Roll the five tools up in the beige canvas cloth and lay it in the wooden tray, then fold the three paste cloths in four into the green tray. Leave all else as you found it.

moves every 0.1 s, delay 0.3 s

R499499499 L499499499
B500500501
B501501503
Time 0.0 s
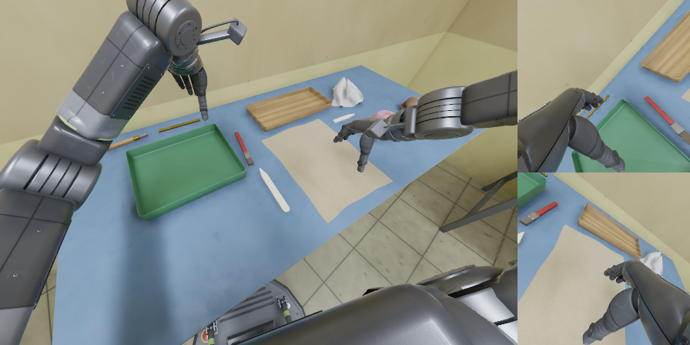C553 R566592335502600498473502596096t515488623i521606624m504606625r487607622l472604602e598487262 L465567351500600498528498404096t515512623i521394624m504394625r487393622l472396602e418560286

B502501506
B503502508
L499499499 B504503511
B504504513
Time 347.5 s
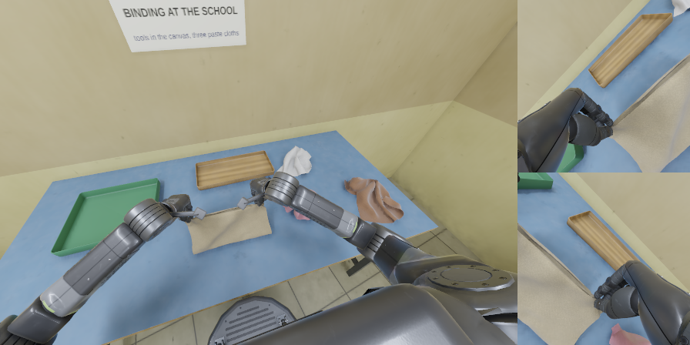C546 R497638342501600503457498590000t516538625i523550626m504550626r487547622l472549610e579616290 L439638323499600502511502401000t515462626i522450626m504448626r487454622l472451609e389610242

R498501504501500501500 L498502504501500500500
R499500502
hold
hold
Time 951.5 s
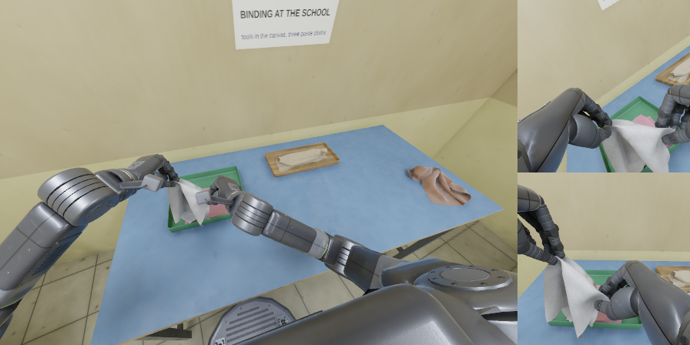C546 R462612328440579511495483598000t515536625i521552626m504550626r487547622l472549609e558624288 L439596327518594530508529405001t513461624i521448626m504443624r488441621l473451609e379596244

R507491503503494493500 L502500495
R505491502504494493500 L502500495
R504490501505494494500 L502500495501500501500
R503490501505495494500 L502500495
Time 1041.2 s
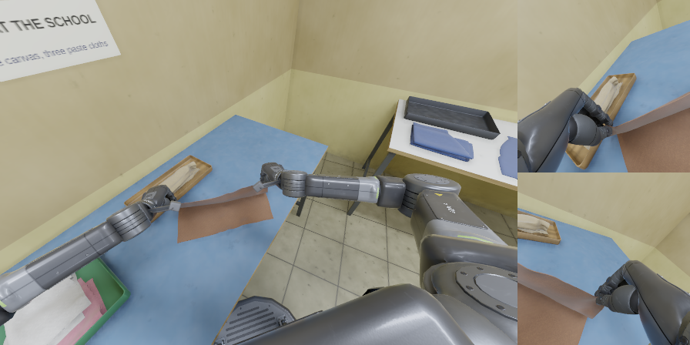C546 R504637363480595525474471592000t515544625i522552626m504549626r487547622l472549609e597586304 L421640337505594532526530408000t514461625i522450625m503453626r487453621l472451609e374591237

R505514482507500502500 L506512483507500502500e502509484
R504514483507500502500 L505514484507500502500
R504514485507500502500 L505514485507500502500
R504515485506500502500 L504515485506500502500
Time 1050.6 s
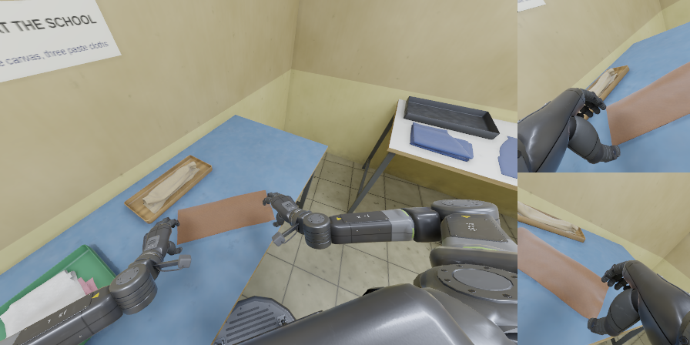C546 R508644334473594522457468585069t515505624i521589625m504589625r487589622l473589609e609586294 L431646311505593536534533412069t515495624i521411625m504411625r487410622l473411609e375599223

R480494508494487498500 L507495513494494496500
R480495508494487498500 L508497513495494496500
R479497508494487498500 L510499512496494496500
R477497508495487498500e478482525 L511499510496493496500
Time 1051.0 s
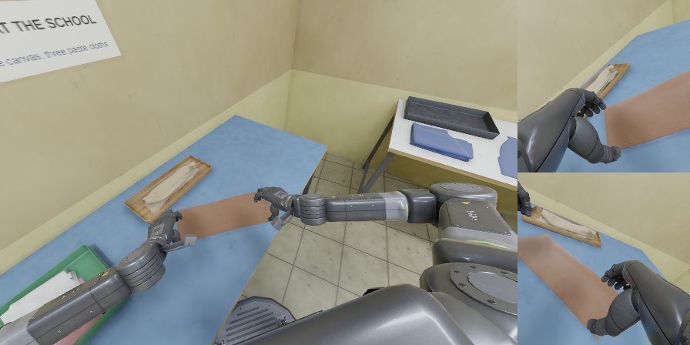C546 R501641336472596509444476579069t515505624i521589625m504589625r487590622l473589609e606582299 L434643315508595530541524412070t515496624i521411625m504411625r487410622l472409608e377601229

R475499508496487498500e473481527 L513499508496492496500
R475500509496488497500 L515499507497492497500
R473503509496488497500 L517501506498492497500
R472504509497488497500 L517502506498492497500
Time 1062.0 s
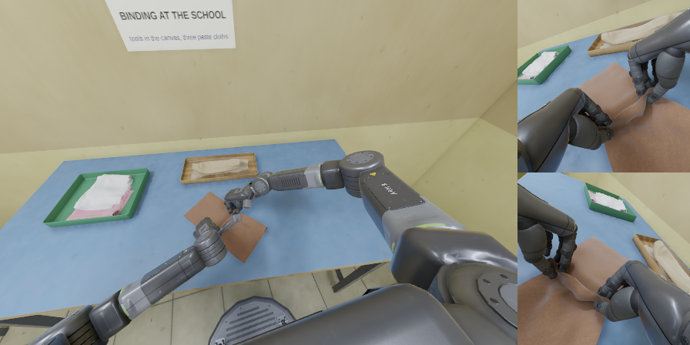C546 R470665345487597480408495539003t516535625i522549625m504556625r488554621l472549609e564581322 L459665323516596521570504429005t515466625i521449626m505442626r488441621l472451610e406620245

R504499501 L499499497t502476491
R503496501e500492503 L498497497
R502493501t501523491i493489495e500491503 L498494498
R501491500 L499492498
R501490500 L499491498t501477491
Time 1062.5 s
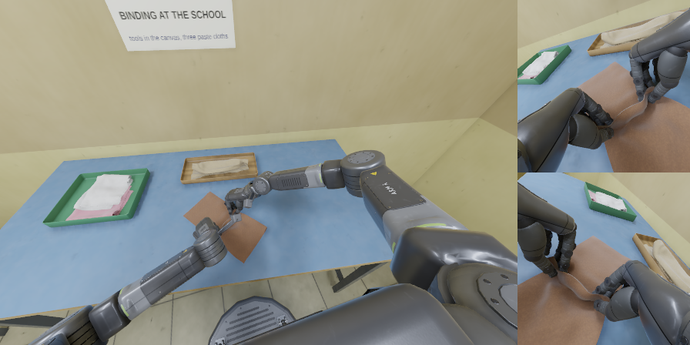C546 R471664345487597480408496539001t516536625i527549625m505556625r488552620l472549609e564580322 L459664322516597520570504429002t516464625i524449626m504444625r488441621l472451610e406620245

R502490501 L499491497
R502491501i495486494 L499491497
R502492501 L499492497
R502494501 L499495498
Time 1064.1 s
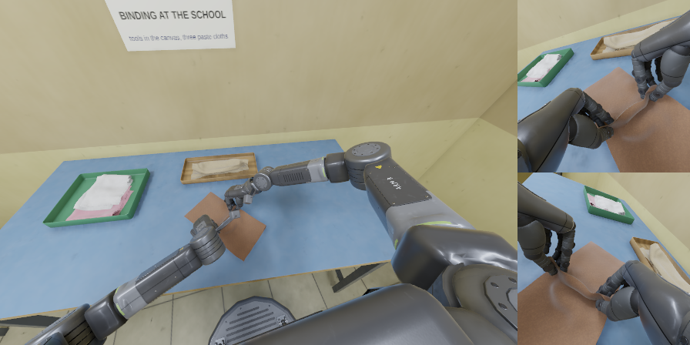C546 R471659345487597479408496539001t513538624i521552626m505556625r488552620l472549609e566576323 L459659322516597520570503429002t516463625i524448626m504444625r488441621l472450609e405620245

Lt500504500i499493500m500498500l501497499
hold
Li500501500
hold
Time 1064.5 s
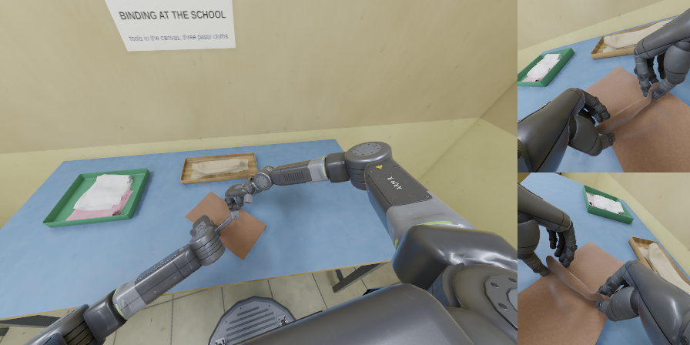C546 R471659345488597480408496539001t513538624i521552626m505556625r488552620l472549609e566576323 L459659321516597520570503429030t515476625i521430625m504430625r488430622l472430610e405620245

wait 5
L500500499
hold
hold
hold
L500501499
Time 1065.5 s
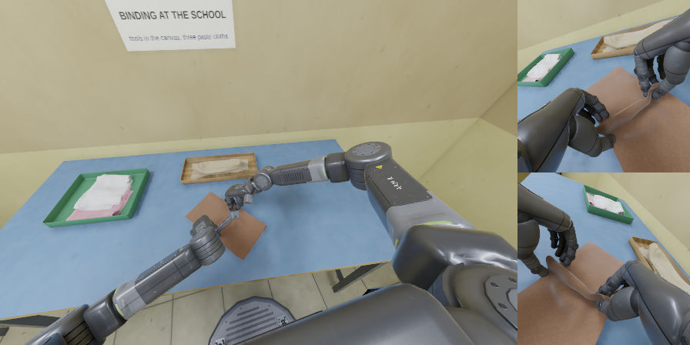C546 R471659345488597480408496539001t513538624i521552626m505556625r488552620l472549609e566576323 L459660321516597520570503429030t515476624i521431625m504431626r488430622l472428609e405620245

L500503500
L500506499
L501507499
L501506499
L501504500
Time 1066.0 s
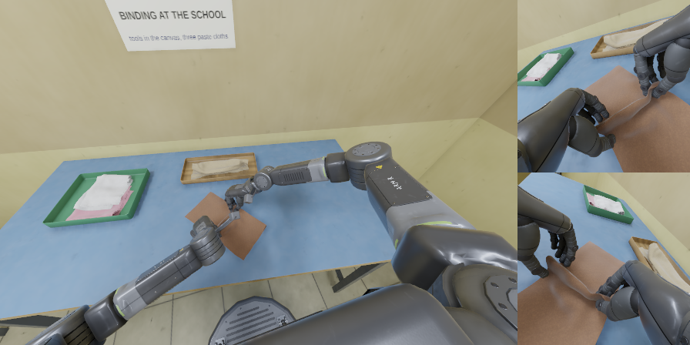C546 R471659345488597480408496539001t513538624i521552626m505556625r488552620l472549609e566576323 L459661321516597520570503429030t515476624i521431625m504431626r488430622l472428609e405620245

L500503500
L500503499
hold
hold
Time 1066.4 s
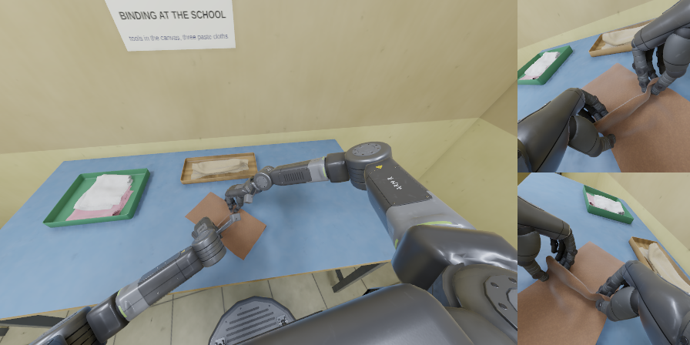C546 R471659345488597480408496539001t513538624i521552626m505556625r488552620l472549609e566576323 L459663321516597520570503429030t515476624i521431625m504431626r488430622l472428609e406620244

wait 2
L500498500
L500497501
L501495501501500499500
L502494501e498498504
L503495502501500499500
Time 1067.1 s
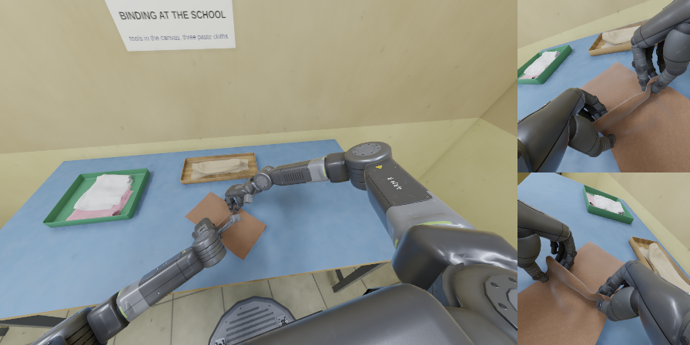C546 R471659345488597480408496539001t513538624i521552626m505556625r488552620l472549609e566576323 L459664321516597520570503429030t515476624i521431625m504431626r488430622l472428609e406621244

L503497503
L504499503
L504500503
L503501502
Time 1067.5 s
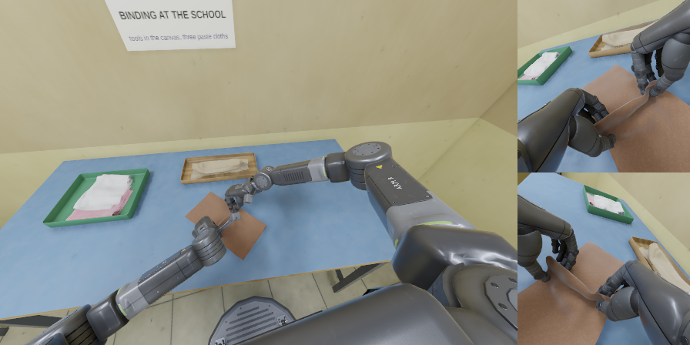C546 R471659345488597480408496539001t513538624i521552626m505556625r488552620l472549609e566575323 L460662322517596521570503429030t515476624i521431625m504431626r488430622l472428609e406620246

L502502501
L501502499
L500502499
hold
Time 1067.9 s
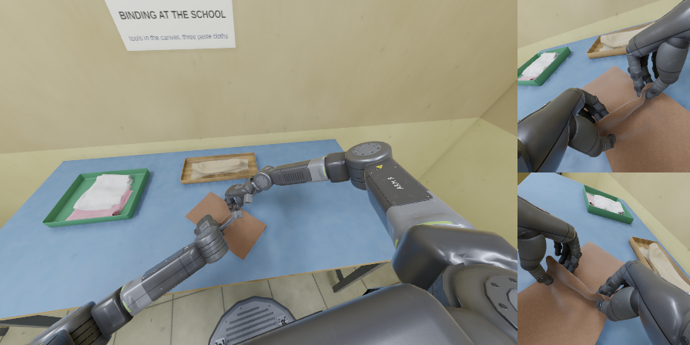C546 R471659345488597480408496539001t513538624i521552626m505556625r488552620l472549609e566575323 L461662324517596521570503429030t515476624i521431625m504431626r488430622l472428609e407620247

hold
hold
Lt500495500i500504500m500505500r500505500l500505500
hold
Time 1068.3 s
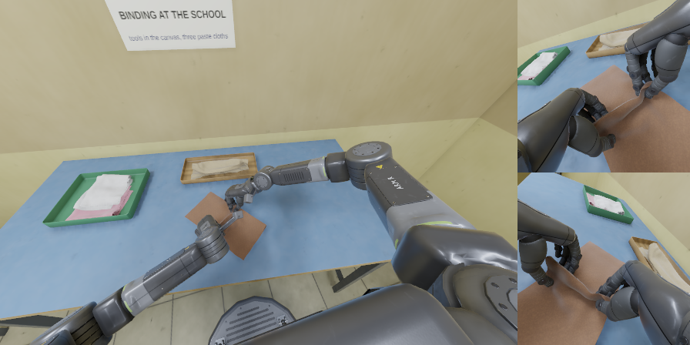C546 R471659345488597480408496539001t513538624i521552626m505556625r488552620l472549609e566575323 L461663324517596521570503429030t515476624i521431625m504431626r488430622l472428609e407620246

Lt500495500i500505500m500506500r500505500l500505500
Lt500496500i500505500m500506500r500505500l500505500
Lt500496500i500505500m500506500r500505500l500505500
Lt500496500i500505500m500506500r500505500l500505500
Lt500496500i500505500m500506500r500506500l500505500
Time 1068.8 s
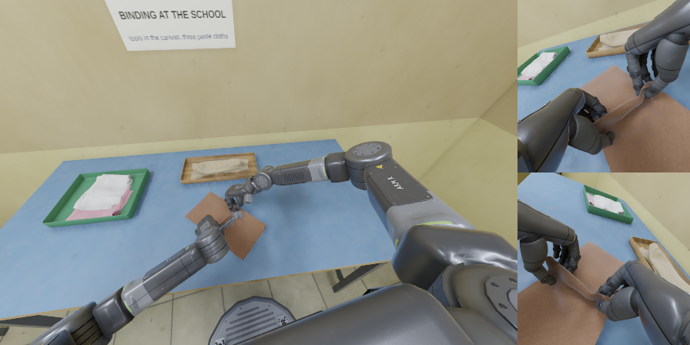C546 R471659345488597480408496539001t513538624i521552626m505556625r488552620l472549609e566575323 L461663324517596521570503429020t515471624i521436625m504436626r488435622l472433609e407620246

Lt499496500i500505500m500506500r500505500l500505500
Lt499495500i500505500m500506500r500506500l500505500
Lt500495500i500505500m500506500r500506500l501505500
Lt500494500i500506500m500506500r500506500l501505500
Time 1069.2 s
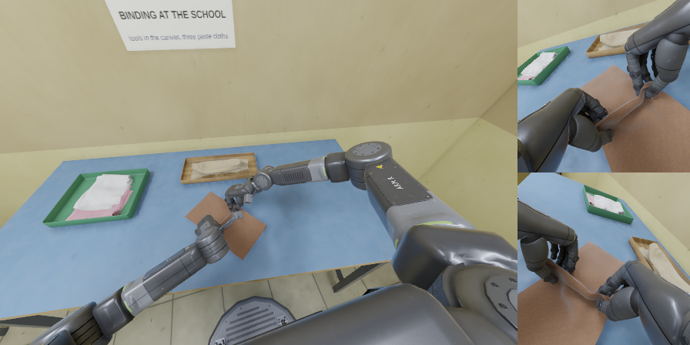C546 R471659345488597480408496539001t513538624i521552626m505556625r488552620l472549609e566575323 L461663324517596521570503429007t515466625i521442626m504445626r488443622l472440609e407620246

Lt500493499i500507499m500506499r500506500l500505500
Lt500496499i500508498r500505500l500505500
Lt501489497i499506498m500505497l500505500
Lt502481494i499510496m500507496
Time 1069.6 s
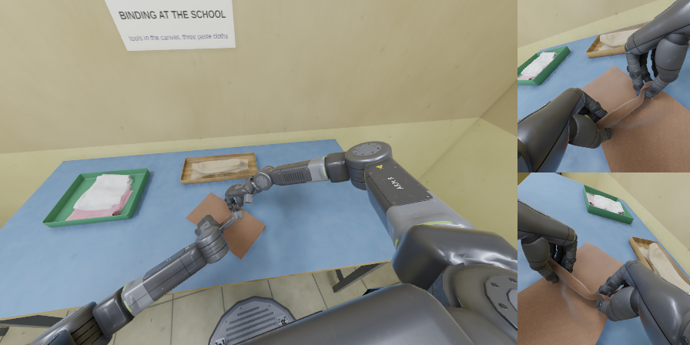C546 R471659345488597480408496539001t513538624i521552626m505556625r488552620l472549609e566575323 L461663324517596521570503429003t515465626i521445627m504448627r488449622l473446609e407620246

Lt502474491i498513495m501508496
Lt503473490m501509496
Lr500501499
Li499514494m500509495
hold
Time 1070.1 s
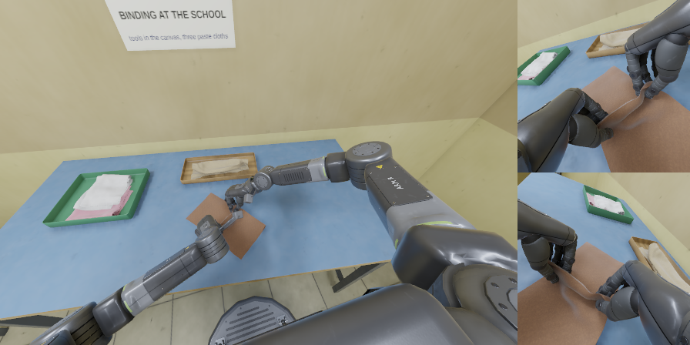C546 R471659345488597480408496539001t513538624i521552626m505556625r488552620l472549609e566575323 L461663324517596521570503429001t515464626i520447626m504449627r487452622l472451609e407620246

Li500514494m501509495
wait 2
R500496500 L500496498
R500492500 L500492498
R500487500 L499488498
R500484499 L499485499
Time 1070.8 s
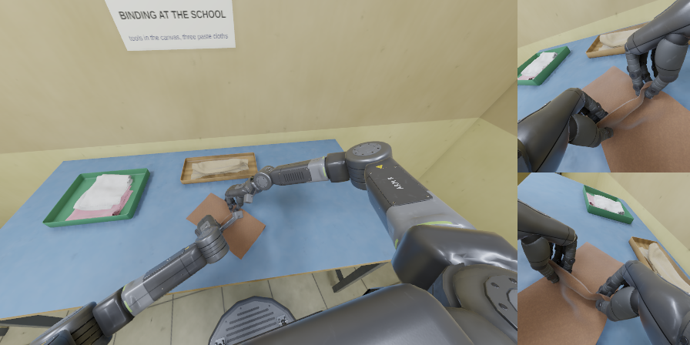C546 R471659345488597480408496539001t513538624i521552626m505556625r488552620l472549609e566575323 L461663324517596521570503429001t515464626i522447626m504449627r487452622l472451609e407620246

R501482500 L499482499
R501481500 L499479499
R501480500 L500478499e497495507
R501478500 L500479499e497494507
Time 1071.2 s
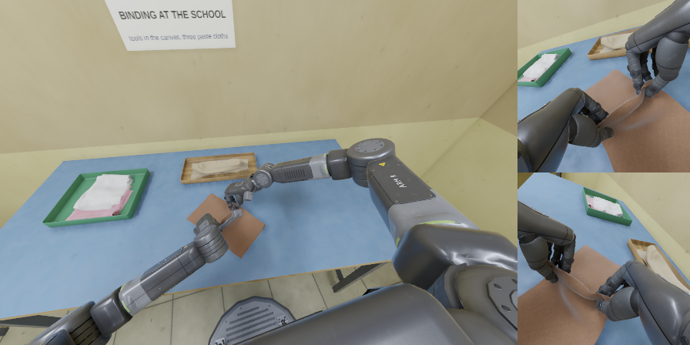C546 R471654345487597480408496539001t513538624i521552626m505556625r488552620l472549609e567572324 L461659323517596521570503429001t515464626i522447626m504449627r487452622l472451609e407620247

R501478500 L499479498e497495507
R501478500 L499479498e498496506
R500479499 L499479498
R500478499e504483501 L500478499
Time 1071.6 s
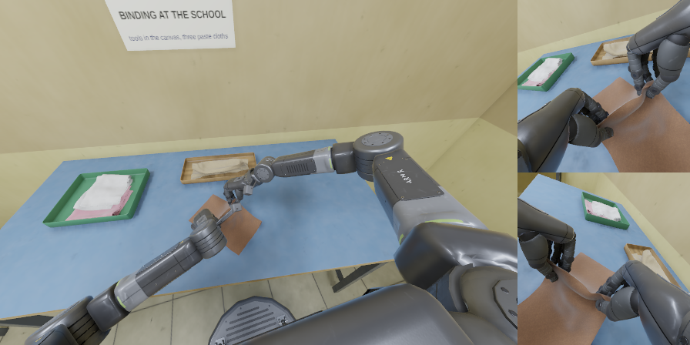C546 R471647346487597480408496539001t513538624i521552626m505556625r488552620l472549609e569567324 L461651323517596521570503429001t515464626i522447626m504449627r487452622l472451609e406618250

R500477499 L499478499
R501477499 L499477500
R501477499 L499477499
R501477499 L499477498
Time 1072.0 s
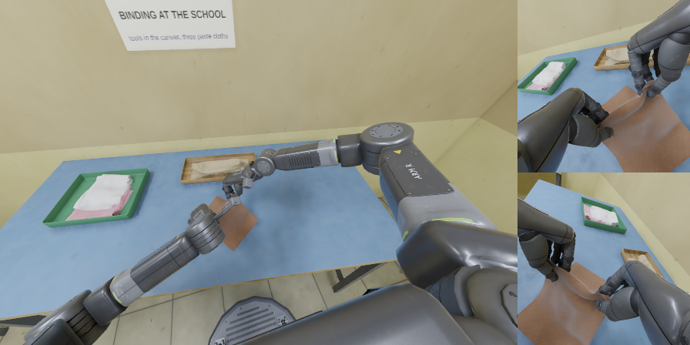C546 R471639345487597480408496539001t513538624i521552626m505556625r488552620l472549609e570563325 L461644323517596521570503429001t515464626i522447626m504449627r487452622l472451609e406617252

R501476499 L498478498
R501477500501501500500 L498479499501501501500e497492509
R502478500501502501500 L498479499501502501500
R502480500501503501500 L499479499
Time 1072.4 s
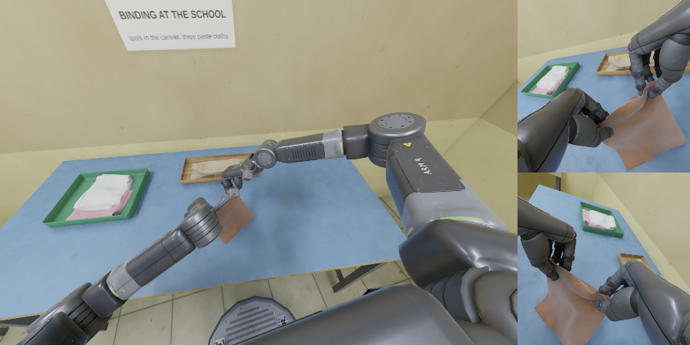C546 R472631345487597480408496539001t513538624i521552626m505556625r488552620l472549609e572557324 L460635323517596521570503429001t515464626i522447626m504449627r487452622l472451609e406615255

R501481500500503500500e504486499 L499482499500503501500
R500481500501504500500e501484499 L499483500500504501500
R499482501501505501500e501485499 L496484502501505501500
R498484502501505501500e500486499 L494484504501506501500
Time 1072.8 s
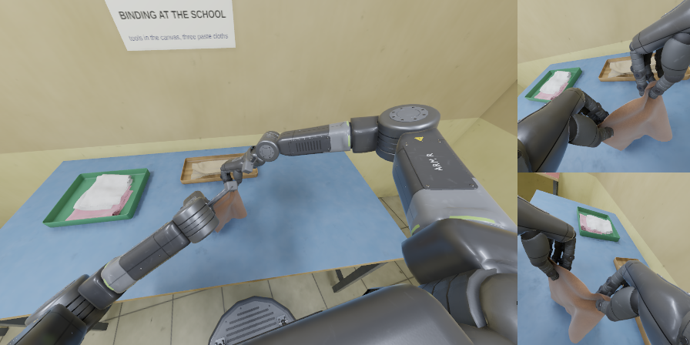C546 R472622345486597481409495541001t513538624i521552626m505556625r488552620l472549609e575551324 L460626324516596522569505428001t515464626i522447626m504449627r487452622l472451609e405612259

R497483504501506501500e500488499 L493483507501507501500
R496484505501507501500e499487499 L492485509501507501500
R495485507501508501500 L490485512501508501500
R494486508501508501500 L488486514501508501500
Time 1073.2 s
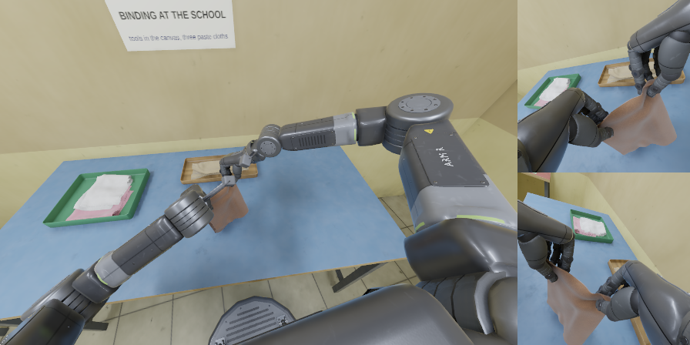C546 R472616346484597483412494547001t513538624i521552626m505556625r488552620l472549609e575546323 L459620325517596521563506423001t515464626i522447626m504449627r487452622l472451609e403609261

R494487508501509501500 L486486515501509501500
R494487508501509501500 L486487515502509501500
R494488508501510500500 L486488515502510501500
R494488508502510500500 L487489515501510500500
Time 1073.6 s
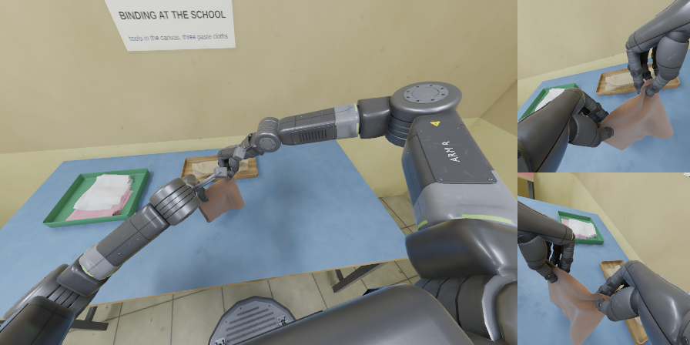C546 R470610350481597486418492556001t513538624i521552626m505556625r488552620l472549609e574541323 L455615330517596520555508417001t516464626i522447626m504449627r487452622l472451609e398604261

R495490507502510500500 L488489515501510500500
R496491507501510501500 L489490514501510500500
R496493506501510501500m500494497 L489491514501510501500
R496493506501510500500e493497501 L490493514501510501500
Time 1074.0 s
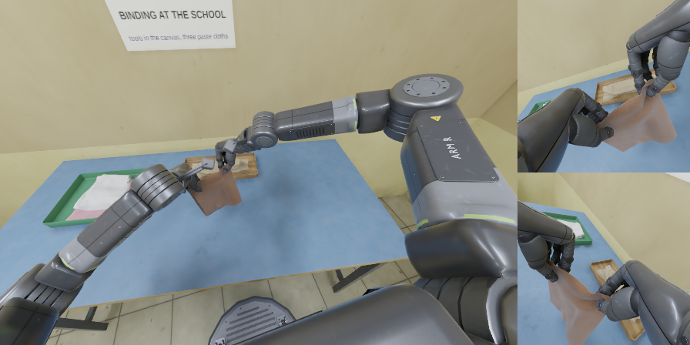C546 R467606353478597490426490567001t513538624i521552626m505556625r488552620l472549609e571539324 L450611336519596519543509410001t516464626i522447626m504449627r487452622l472451609e393600261

R495493506501510500500e491496501 L489493514501510500500e489489498
R495492506501510500500e489497502 L489494515501510500500
R494492506501510500500e490499502 L488493515501510500500
R495495507501510500500e489499502 L489494515501510500500
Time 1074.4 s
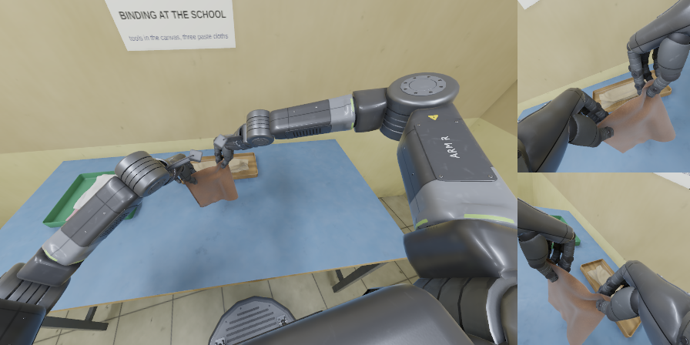C546 R466603357477597494436489576001t513538624i521552626m504556625r488552620l472549609e569538324 L446608342521596517530511405001t516464626i522447626m504449627r487452622l472451609e389596260

R495496506500510500500 L490495514501509500500
R495496506500509501500 L491495513501508500500
R496497504501507500500 L493497510501507500500
R498498502501505500500 L494498507501505500500
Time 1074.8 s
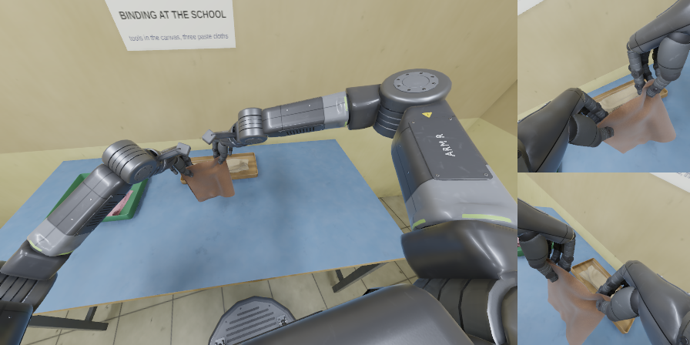C546 R464601359476597498445489583001t513538624i521552626m504556625r488552620l472549609e566538325 L442606347523596515518511402001t516464626i522447626m504449627r487452622l472451609e387593260

R500498501 L497499504
hold
L500499499500500500500
hold
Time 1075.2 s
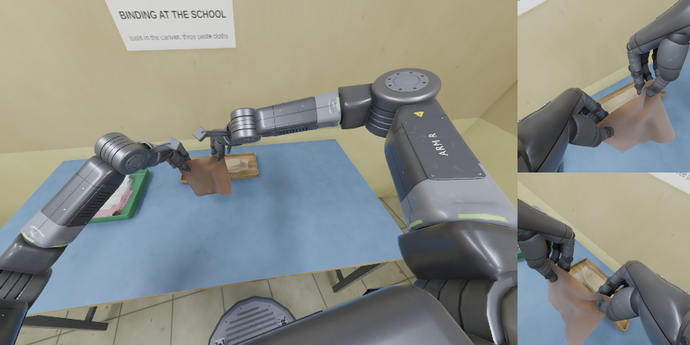C546 R462600362475597501455488588001t513538624i521552626m504556625r488552620l472549609e563538325 L439605352524596514508512401001t516464626i522447626m504449627r487452622l472451609e387591261

hold
hold
hold
hold
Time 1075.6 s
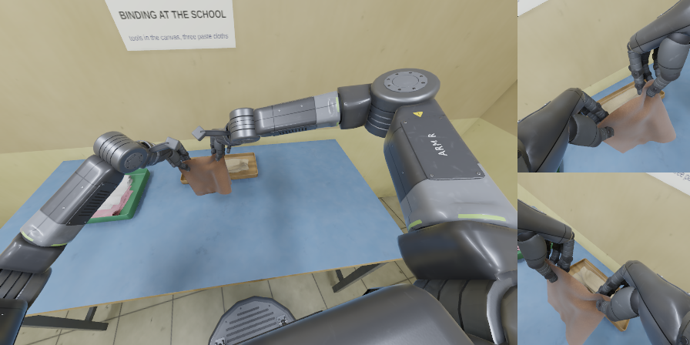C546 R462600362475597501455488588001t513538624i521552626m504556625r488552620l472549609e563538325 L439605352525596514508512401001t516464626i522447626m504449627r487452622l472451609e387591261

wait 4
B501503500
B502509499
B503516497
B504523496
B506530496
B507537495
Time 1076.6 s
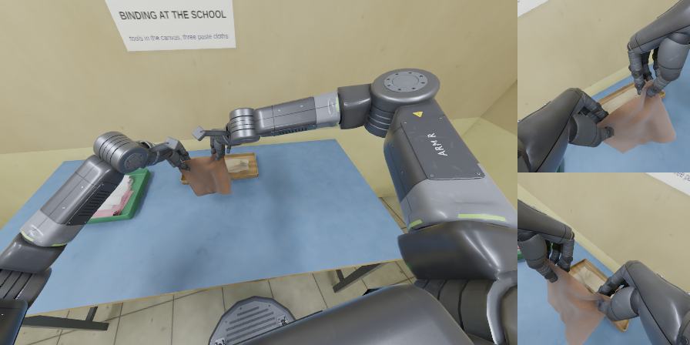C546 R461600362475597501455487588001t513538624i521552626m504556625r488552620l472549609e562538325 L439605352524596514508512401001t516464626i522447626m504449627r487452622l472451609e385591261

L497499499 B508542494
B509547493
B510552492
B511557491
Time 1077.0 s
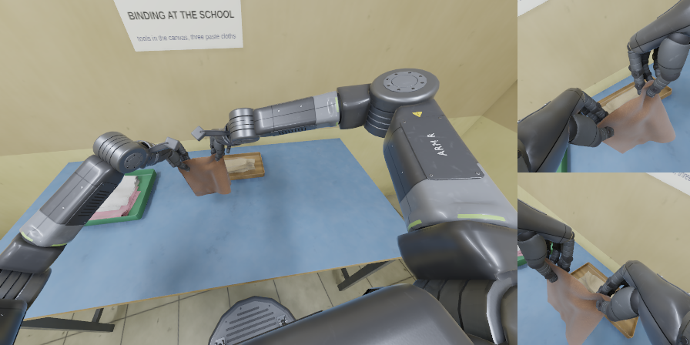C546 R461600362475597501455488588001t513538624i521552626m504556625r488552620l472549609e560538325 L439605352524596514508512401001t516464626i522447626m504449627r487452622l472451609e384591261

B512559491
B513563491
B513566490
B513568490
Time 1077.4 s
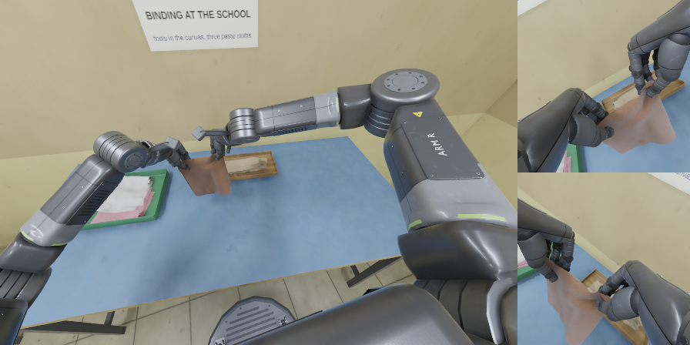C546 R462600362475597501455488588001t513538624i521552626m504556625r488552620l472549609e559538325 L439605352524596514508512401001t516464626i522447626m504449627r487452622l472451609e383591261

B514570490
B514571490
B514570490
L499500499 B514569490
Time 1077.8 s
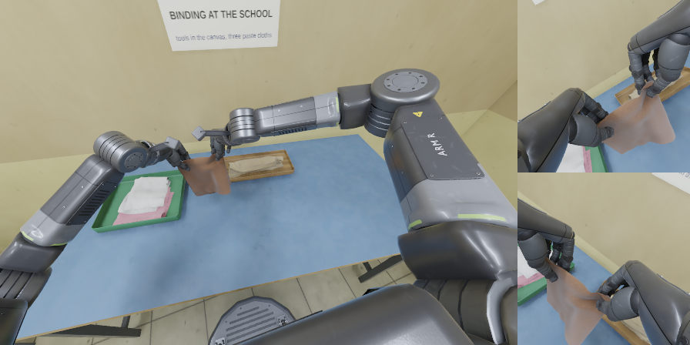C546 R462600362475597501455488588001t513538624i521552626m504556625r488552620l472549609e563538325 L439605352525596514508512401001t516464626i522447626m504449627r487452622l472451609e386591261

B514567490
B513566490
B512562491
B512559491
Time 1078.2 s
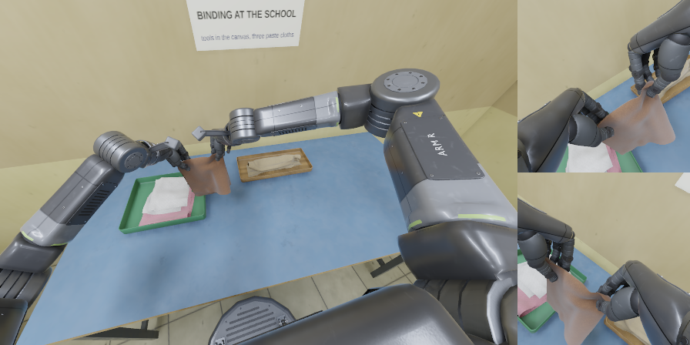C546 R462600362475597501455488588001t513538624i521552626m504556625r488552620l472549609e560538325 L439605352525596514508512401001t516464626i522447626m504449627r487452622l472451609e383591261

B511556491
B510551492
B509545494
B508539495
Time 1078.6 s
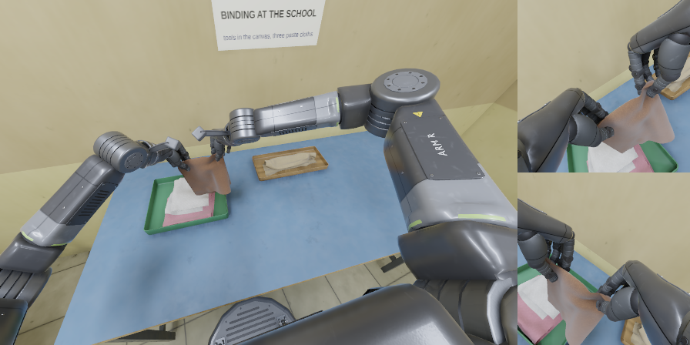C546 R462600362475597501455488588001t513538624i521552626m504556625r488552620l472549609e563538325 L439605352525596514508512401001t517464626i522447626m504449627r487452622l472451609e387591261

B506533495
B505528495
B504520497
B503514498
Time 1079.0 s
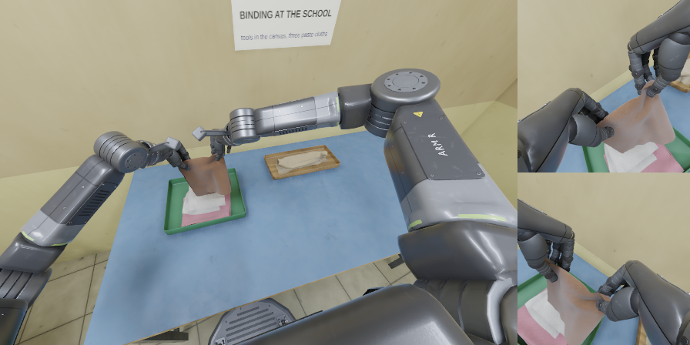C546 R462600362475597501455488588001t513538624i521552626m504556625r488552620l472549609e563538325 L440605352525596514508512401001t517464626i522447626m504449627r487452622l472451609e386591261

hold
hold
R503499499
hold
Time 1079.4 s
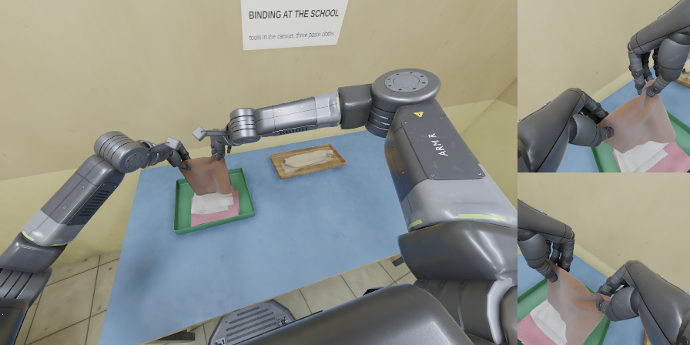C546 R462600362475597501455488588001t513538624i521552626m504556625r488552620l472549609e564538325 L440605352525596514508512401001t517464626i522447626m504449627r487452622l472451609e387591261

hold
hold
L499499499
hold
